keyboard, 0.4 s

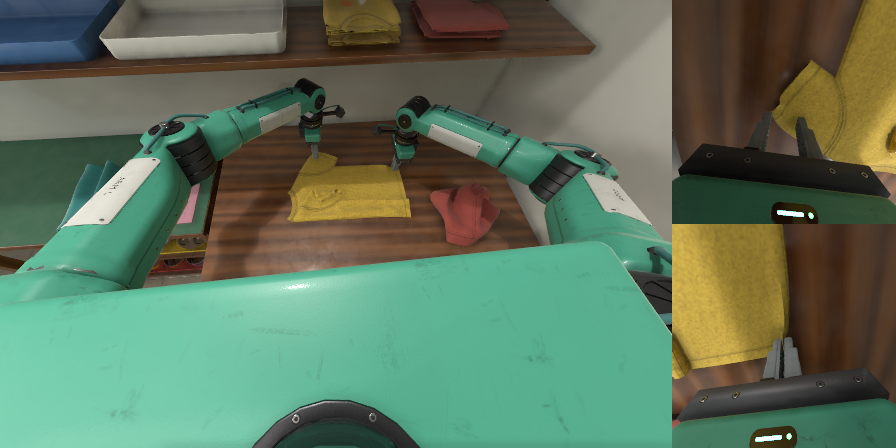R 211 622 541, 0 100 0, -6 0 100, 3. L -75 609 599, 0 100 0, 6 0 -100, 34. Base. Camera 1396, 0 90 45, 100 0 0

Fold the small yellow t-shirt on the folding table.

R> x3 L> d2 f2 w1 k1 z4
